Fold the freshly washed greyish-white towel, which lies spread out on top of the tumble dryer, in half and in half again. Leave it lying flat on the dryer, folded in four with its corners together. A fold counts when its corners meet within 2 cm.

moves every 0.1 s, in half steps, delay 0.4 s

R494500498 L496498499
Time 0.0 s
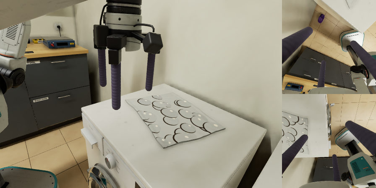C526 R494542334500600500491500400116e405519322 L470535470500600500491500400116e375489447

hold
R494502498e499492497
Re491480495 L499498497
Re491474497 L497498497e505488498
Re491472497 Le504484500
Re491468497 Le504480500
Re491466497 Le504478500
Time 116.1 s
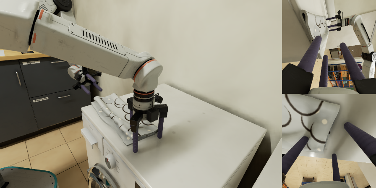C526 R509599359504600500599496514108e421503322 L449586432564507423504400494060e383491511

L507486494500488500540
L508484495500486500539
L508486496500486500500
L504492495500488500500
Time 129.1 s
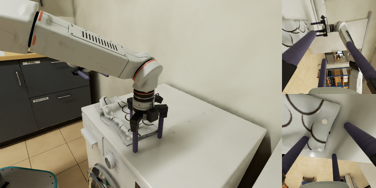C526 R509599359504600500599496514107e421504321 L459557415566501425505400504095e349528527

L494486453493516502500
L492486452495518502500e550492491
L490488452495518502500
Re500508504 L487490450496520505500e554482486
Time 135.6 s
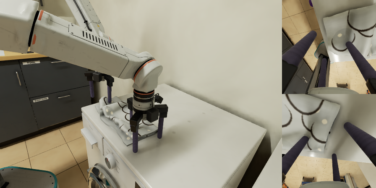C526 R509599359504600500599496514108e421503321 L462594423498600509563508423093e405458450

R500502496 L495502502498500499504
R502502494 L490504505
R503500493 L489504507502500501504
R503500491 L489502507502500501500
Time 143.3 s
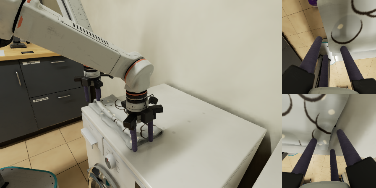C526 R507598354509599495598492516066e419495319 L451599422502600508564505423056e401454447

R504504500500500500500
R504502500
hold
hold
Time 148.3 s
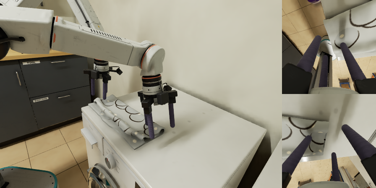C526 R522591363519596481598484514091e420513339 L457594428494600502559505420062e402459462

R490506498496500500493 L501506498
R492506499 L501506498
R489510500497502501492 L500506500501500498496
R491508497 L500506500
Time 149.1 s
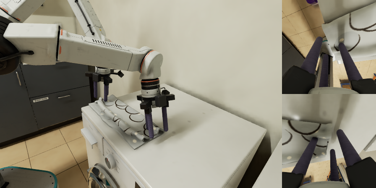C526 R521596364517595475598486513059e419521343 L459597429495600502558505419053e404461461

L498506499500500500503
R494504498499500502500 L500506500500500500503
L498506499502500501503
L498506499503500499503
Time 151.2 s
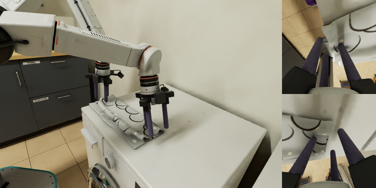C526 R520592364518595477597485517074e419511340 L459598429496600503558504419051e405461460

R495504490
R495508490500498500504
R494512493
R495512496500500500494
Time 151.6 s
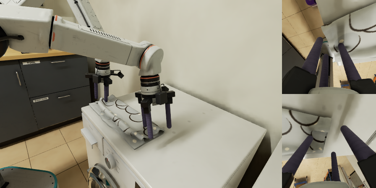C526 R520591361517597480597487520092e420509336 L459598429496600503558504419051e405461460

R497512497
R498512499500500500490
R497510503
R496508505500498500497
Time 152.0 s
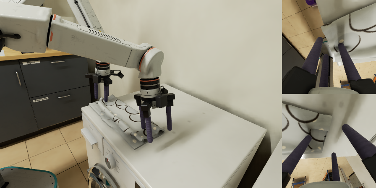C526 R519593360516597481597488522096e420509335 L459598429496600503558505419051e405461460

R499506504
R499506502498500499495
R497506503
R497504503499500497495
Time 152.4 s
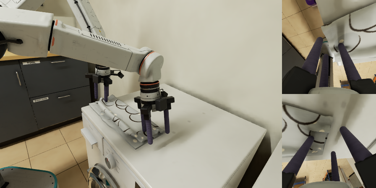C526 R519596361516597481597488522079e420512336 L459598429496600503558505419051e405461460

R499506504
hold
R497504501500498500500
hold
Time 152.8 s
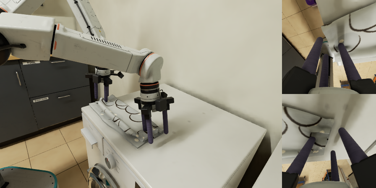C526 R520597362516597480597488522070e420514338 L459598429496600503558505419051e405461460

hold
hold
R499506497501500498505 L496506500502500501503
R498506495500500500509 L494506500502500501506
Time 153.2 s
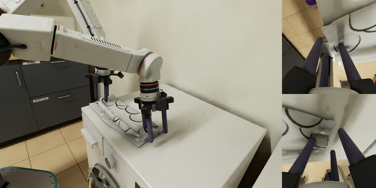C526 R520597362517596479597488523070e420515338 L459598429496600503558505419051e405461460

R496504494502498501500 L494506500
R496506494502498501504 L494506500502500501503
R496506492 L492506499
R496506492502498501504 L492506499502500501504
R495506492 L492506499
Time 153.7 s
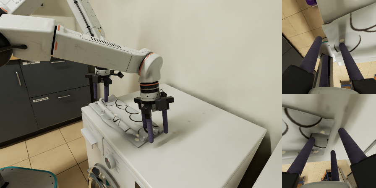C526 R520597362517596479596489524078e420514338 L459598429496600503558505419057e405461460

R495506492502498501504 L493506497502500501503
R497504490 L492506499
R496506492500498500504 L492506499502500501504
R496506492500498500500 L490506498
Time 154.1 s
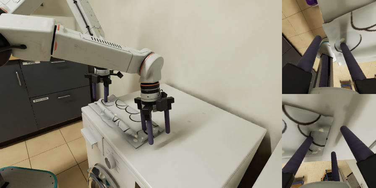C526 R520597361516597481596489525086e420514337 L458598429497600503558504419063e404460460

R495506492502498501504 L492506499502498501503
R495506490 L492506499
R496504492500498500504 L492506499502500501504
R496504492500498500500 L492506499
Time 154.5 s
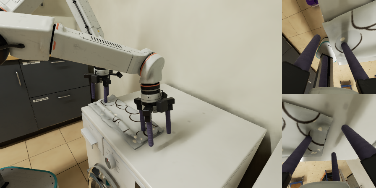C526 R520597360515597482596490526094e420513336 L458598428497600503558504419069e404460459

R496504492500498500504 L492506499502500501504
R495504492500498500500 L490506498
R495504492502498501504 L490506498501500503504
R495504492 L492506499
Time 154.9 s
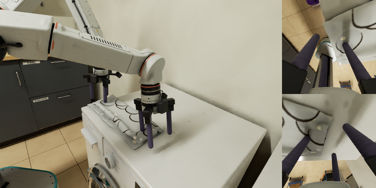C526 R520597359515597483596490527101e421512334 L457598428497600503559504419074e404459459

R496504492499498502503 L492506499502500501504
R495502492499498502500
R495504492500500500504 L492506499504500501503
R495504492499500502500 L490506498
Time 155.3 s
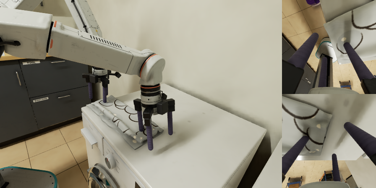C526 R520597358515598485596490528109e421511333 L456598428497600503559504419081e403459459

R495502492499498502500 L490506498
hold
hold
hold
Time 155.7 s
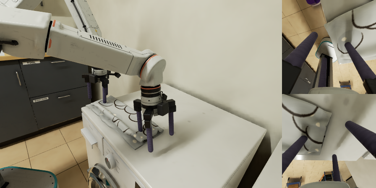C526 R519597358515598486595490528116e421511332 L456598428497600503559504419086e403459458

R496486494497500501497 L494492500502500501503e500504506
R496468494497500501493 L494476500502500501495
R495454496498500499495 L496464500
R493452497500502500495 L496460499502500501488
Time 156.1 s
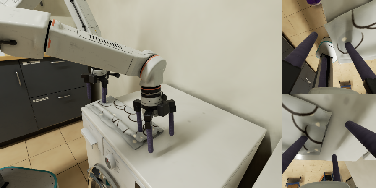C526 R519597357514598486595490529116e421510331 L455598428497600503559504419086e403459458

R492466499504508501500 L497468497500494500500
R492486499506514502486 L500480496500486500496
R489494500505520504500 L501488492500482500500
R484494503507524505491 L502490488499480497495
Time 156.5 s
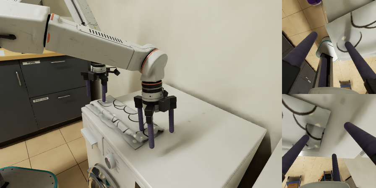C526 R520590357514598485595491529111e420506331 L455593428497600504559505419077e399456460

R474494505507524503500 L503490482499478497500
R468492505507524503491 L500488477499478497495
R464494510507524503500e499484485 L502490471499478497500
R462496511507524503492 L506492466499478497496
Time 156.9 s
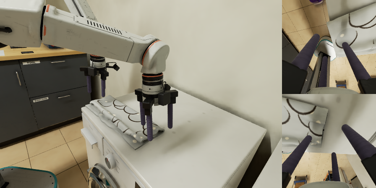C526 R518587357510599487598492517089e420506331 L455589427497600503567504426069e397454458

R459496513509524505500 L508494460500478500500e516504470
R455496513507524505492 L507494458498478499496
R454496515507524503500 L507496458499480497500
R451496516507522503494 L507496458499482497497
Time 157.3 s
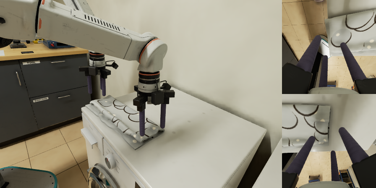C526 R512586360506599491600494497071e419498327 L456587422498600502579502439059e397452451

R454496515507518505500 L507496458499482497500
R456498514505516504496 L506498460499484497500
R462498511505514504500 L507498464498488499500
R469498510506512502500 L504498472498490499500
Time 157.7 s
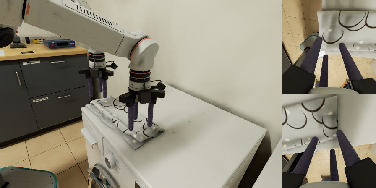C526 R503586363503600496598496479055e416489325 L458586413499600501588502453052e398451443

R481498506504508501500 L502498484500494500500
L498498493500498500503
hold
L498498499501500498497
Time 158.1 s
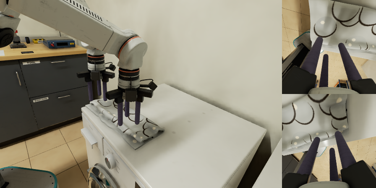C526 R494585366500600500594500467050e413483323 L460586405500600500593500463052e399452437

hold
L498498499500500500500
hold
hold
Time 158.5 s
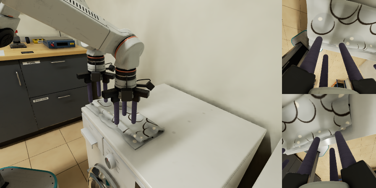C526 R493585367500600501594501465050e413482323 L461586403500600500594500465055e399452436

hold
R496504499 L496504499
R496510499500500500503 L496510499500500500503
R496516499 L497514497
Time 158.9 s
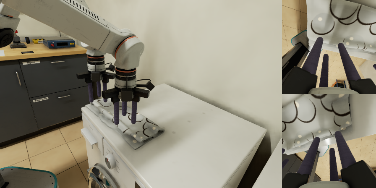C526 R493585367500600501594501465050e413482323 L461586403500600500594500465050e399452436

R496518500 L499516497e519514501
R494520500500500500495 L497520497
R494522498 L497520497500500500495
R494522498 L497522497
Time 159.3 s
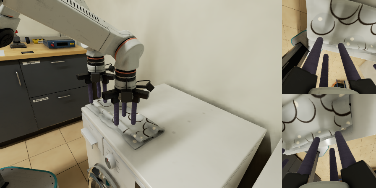C526 R492587367499600501594501465053e413483323 L460588403500600500594500465050e401453435

R496522499501500498504 L497522497501500498494
R496520499 L497520497
R494518498 L497516497
R496514499 L497514497
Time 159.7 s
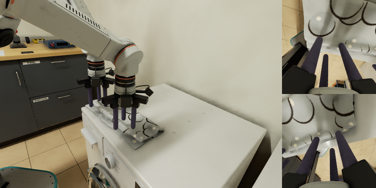C526 R492592367499600501594501465049e414485324 L460593403499600500594501465052e404455434

R496512500500500500494 L496512499500500500495
R497506501 L500506500
R501500503500500500494 L503500503500500500493
R503498503 L503500503
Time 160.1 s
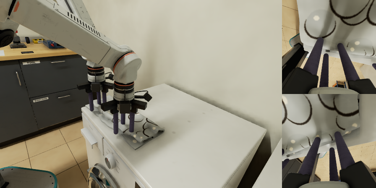C526 R491597367500600501594501465047e415487324 L460597402500600501594500465047e406457432

R503500503500500500495 L503502503498500499495
R503500503 L503500503
R501500503500500500494 L501500503500500500495
R501498503 L503500503
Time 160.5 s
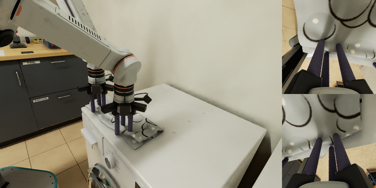C526 R492598367500600501594501465035e415488325 L461599402500600501594500465035e406458432

R503498503500500500495 L503500503500500500494
R503500503 L503500503
R501500503500500500495 L501500503500500500495
R503498503 L503500503
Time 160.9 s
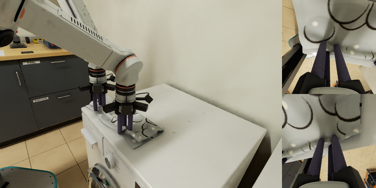C526 R493599368500600501594501465024e416489325 L462599403500600500594500465025e407458433

R504498501500500500495 L503500503500500500495
R504498501 L503500503
R502500501500500500496 L503500503500500500495
R503498503 L503500503
